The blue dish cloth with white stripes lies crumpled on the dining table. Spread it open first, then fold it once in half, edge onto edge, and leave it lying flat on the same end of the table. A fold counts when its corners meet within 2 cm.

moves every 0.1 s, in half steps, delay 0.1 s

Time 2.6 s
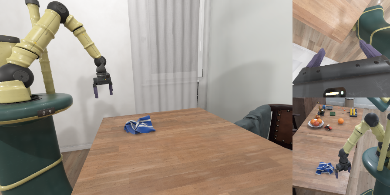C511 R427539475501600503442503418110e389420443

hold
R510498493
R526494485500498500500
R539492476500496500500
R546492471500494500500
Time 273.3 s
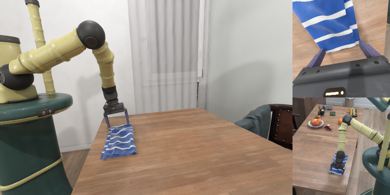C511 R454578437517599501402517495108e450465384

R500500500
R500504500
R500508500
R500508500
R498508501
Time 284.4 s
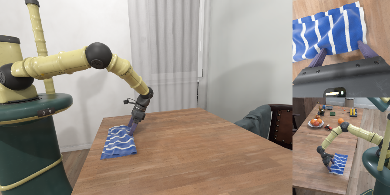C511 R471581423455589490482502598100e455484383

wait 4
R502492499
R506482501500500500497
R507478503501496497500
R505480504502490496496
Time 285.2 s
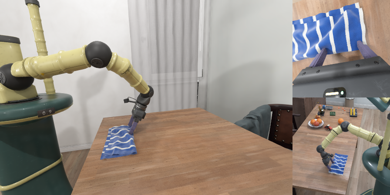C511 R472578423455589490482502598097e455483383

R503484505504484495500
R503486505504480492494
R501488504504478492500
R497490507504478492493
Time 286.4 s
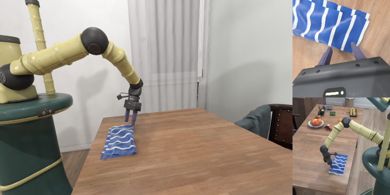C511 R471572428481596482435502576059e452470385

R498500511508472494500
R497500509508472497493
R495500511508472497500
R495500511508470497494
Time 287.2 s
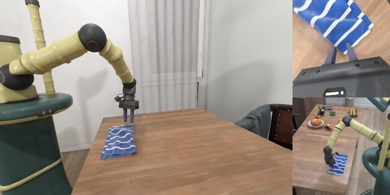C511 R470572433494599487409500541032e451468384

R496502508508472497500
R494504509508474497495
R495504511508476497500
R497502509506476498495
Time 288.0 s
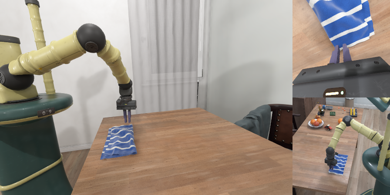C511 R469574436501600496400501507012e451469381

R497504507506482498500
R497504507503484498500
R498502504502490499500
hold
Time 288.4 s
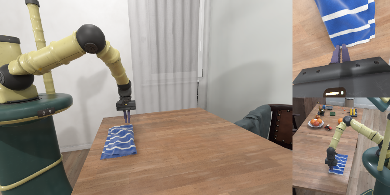C511 R469575438503600500400503492007e451469380

hold
R496492483502496496505
R492486467503490493504
R490480456502486492500
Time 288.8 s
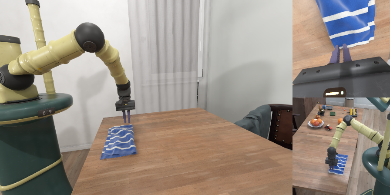C511 R468574437504600501401504490012e450469378

R490480453502484489500
R491482451502482489500
R489486445502482489503
R490492442504482488500
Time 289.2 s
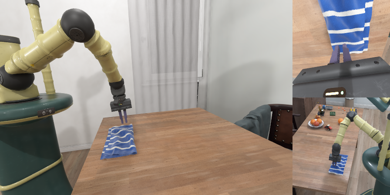C511 R465570426512599504404513477011e445461370

R488496440507480486500
R486498437509478484500
R485500435509480484500e463498421
R483500436509480484500
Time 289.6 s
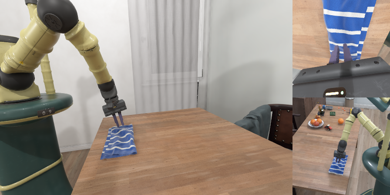C511 R463569414521597511409524465014e438457357

R482500435509478484504
R483500432509478484500
R484500434510478483500e432520404
R485500435510478483500
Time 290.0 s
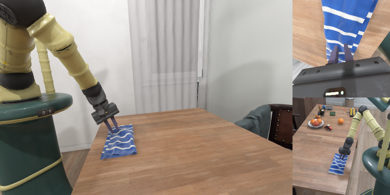C511 R458569398531592522421538452018e427458338

R483500436509480484500
R486500440509480484500
R488502443510480486506
R489508445509484489500
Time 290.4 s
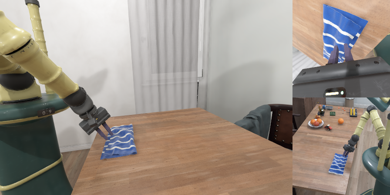C511 R454569385538586534435551443018e410461321

R490514449510486490497
R491518455510488490500
R491522458509488492500
R490524461507488493500
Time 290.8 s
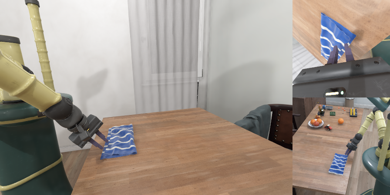C511 R452572374540580544446560441021e397465312

R492522467505490494500
R495514482
R498504494502500499500
hold
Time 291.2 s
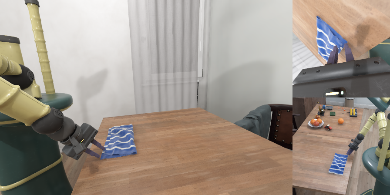C511 R450576368540577549452564440021e391470307

hold
R501502502
R505506504
R505508504
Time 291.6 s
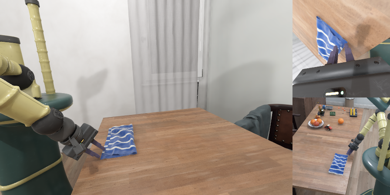C511 R450577368541577549451564440021e391471307

R503508505
R503506508
R504504507
R504504507
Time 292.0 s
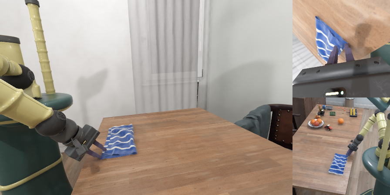C511 R451578370541577550451564441021e392473307

R503502505
R502500503
R501500502
hold
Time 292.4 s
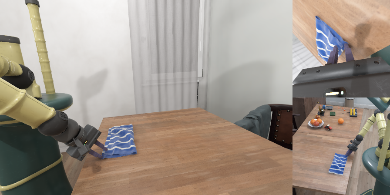C511 R452579371541577549451564440021e393474307

hold
R500500500497500502500
R501500502493500507500
R501502502491500508500
R501502502488500508500
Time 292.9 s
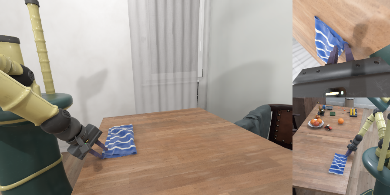C511 R452579371539579548450561439021e396472309

R499502503487500509500
R502502503488498511500
R505500504490500510500
R503500505492500506500
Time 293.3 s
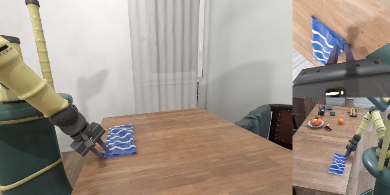C511 R453579371532586540446551433021e405465316

R504500507
R504500507
R503498505503500498500
R503496505508500494500
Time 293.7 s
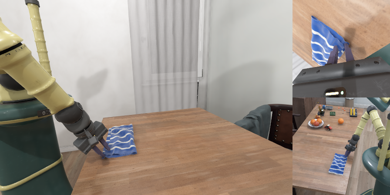C511 R454579373531587538445549432021e410462320

R502492503510500493500
R501490502510500493500
R501490502507500493500
R501490502505500494500
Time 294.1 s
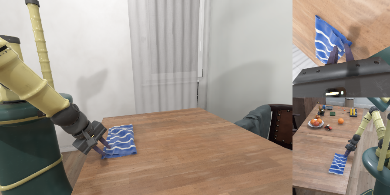C511 R454578373534584543447555435021e405466315

R501494502505500497500
hold
hold
hold
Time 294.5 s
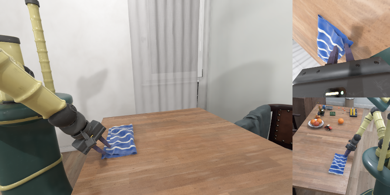C511 R455577373537581546449559437021e401468313

R501502502
R501504502
R502506503
R501506504
R501504504
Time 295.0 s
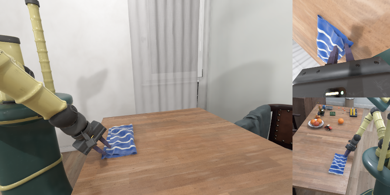C511 R455577374537581545449558437021e402469313

R501504502500500500496
R500504500
R499504498500500500495
R498502497
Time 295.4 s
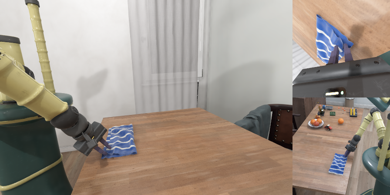C511 R455579374537581546449558437017e402470313

R497502495500500500496
R497502495
R498502497500500500497
R496502498
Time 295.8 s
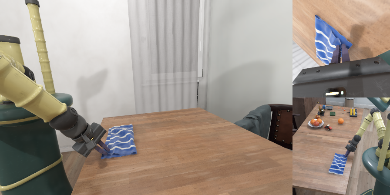C511 R455579373537581546449558437006e402470312

R496502498
R498502497
hold
hold
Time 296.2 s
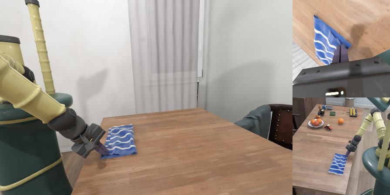C511 R454580373537581546449558437002e401471312

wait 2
R500494500
R500488500
R500484500
R500482500
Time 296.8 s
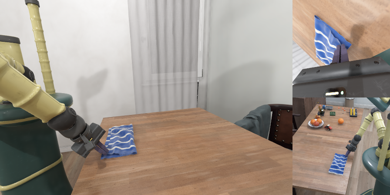C511 R454579373537581546449559437002e401470312

R502480499
R502480499
R503478501
R504476499
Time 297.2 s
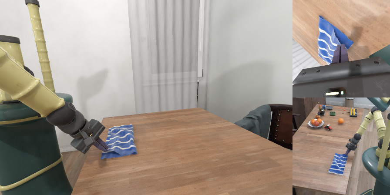C511 R454575372537581545449558437002e400465314

R507472500
R508472502
R511472502
R511472502
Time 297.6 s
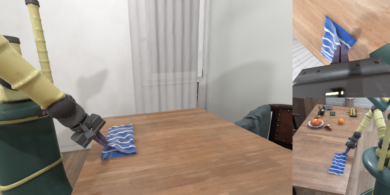C511 R456569372537581546449558437002e400459316

R508476502
R507480500
R504488499502500499500
R501496497505500497500
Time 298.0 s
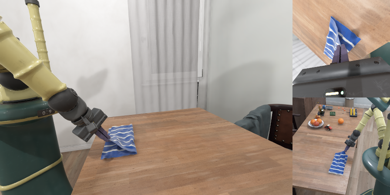C511 R458564373537581545449558437002e401453320

R494506495507500496500
R489512491507500493500
R485518488509500492500
R484518487510500493500
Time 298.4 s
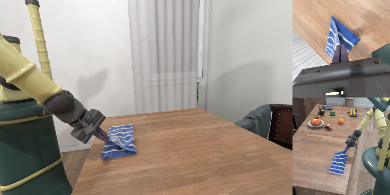C511 R457565371539578549451563439002e396458315

R487518487508500494500
R489518491507500496500
R490518492505500497500
R491518494503500498500
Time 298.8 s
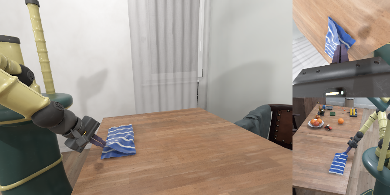C511 R454569369543573553454569444002e388467308

R491516494503500498500
R492516496502500496500
R492516496503500498500
R494516495503500498500
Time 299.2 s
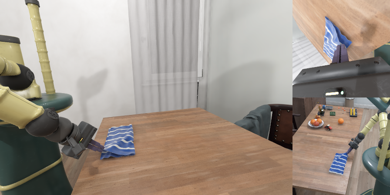C511 R452573368545570555456571445002e385473304

R495514496
R496512498502500499500
hold
R500502500
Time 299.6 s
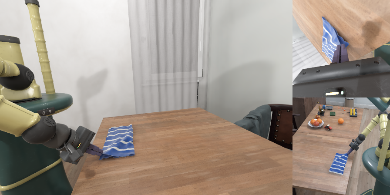C511 R450576367545569556457572446002e382478303

hold
hold
R499502498
R499504498
R499506498
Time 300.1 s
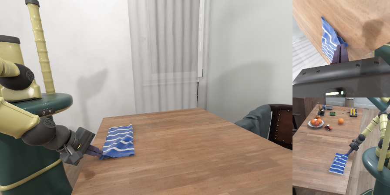C511 R450577367545569557457573447002e382479303

R499508498
R497510499
R497508499
R499506498
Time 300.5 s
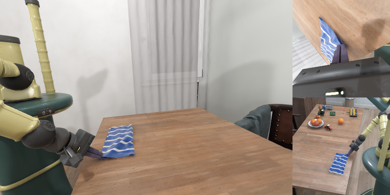C511 R450579366545569557457573447002e382480302

R499506498
hold
hold
hold
R501498502500500500506
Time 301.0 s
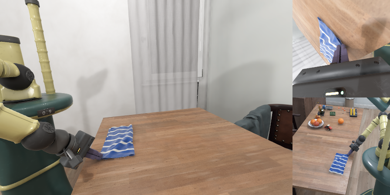C511 R450580366545569557457573447002e382482302

R502496503500500500510
R503494505
R502496503500500500504
R502494503
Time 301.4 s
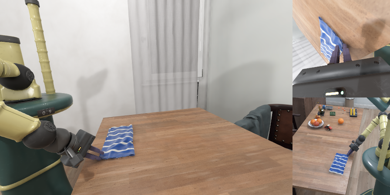C511 R450579367546569557457573447012e383481302

hold
R497494499
R495490496
R493488493
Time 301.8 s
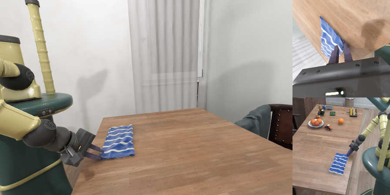C511 R450578367546569557457573447016e383480302

R492488491
R493486490
R493486490
R494490495495502503500
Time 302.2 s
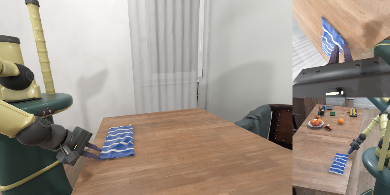C511 R449575365546569557457573447016e380477302

R494492499488506508500
R497494502486506512500
R497494502486506515503
R497496502481508515500
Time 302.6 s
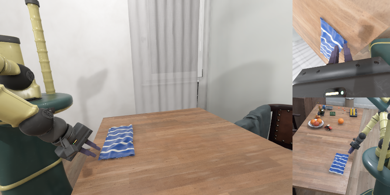C511 R448573365543575551451567444016e384470305

R496496505481510515495
R499496506485512517500
R502496506486516519500e550458546
R504496509485518517500
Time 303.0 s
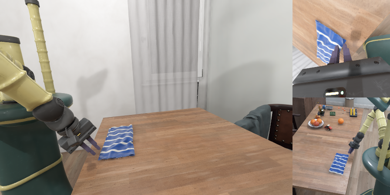C511 R448572366536586536438551441013e395459314

R505496514485518517500
R507498517486518519500
R509498520488518518500
R509498520487518516503
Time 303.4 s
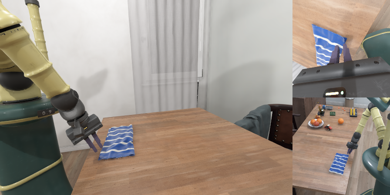C511 R449572369527593523424535446013e407451325

R509498520487516516500
R512498521488514515494
R512498521488514515500e556466612
R508500519490514514500
